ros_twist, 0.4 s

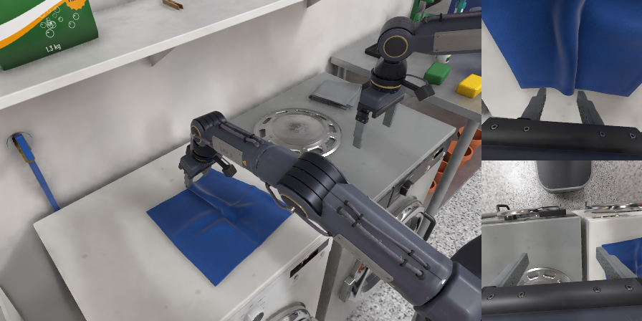R 442 -53 236, 0 0 -100, 0 100 0, 110. L 768 247 57, 37 3 -93, -7 100 0, 50. Camera 119 621 757, 58 -48 -66, -66 -75 -3

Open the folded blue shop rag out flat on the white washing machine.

right_twist: {linear: {x: 0.000, y: 0.000, z: 0.000}, angular: {x: 0.00, y: 0.00, z: 0.00}}
right_gripper: {position: 0.110}
left_twist: {linear: {x: 0.001, y: 0.007, z: -0.070}, angular: {x: 0.00, y: 0.00, z: 0.06}}
left_gripper: {position: 0.050}
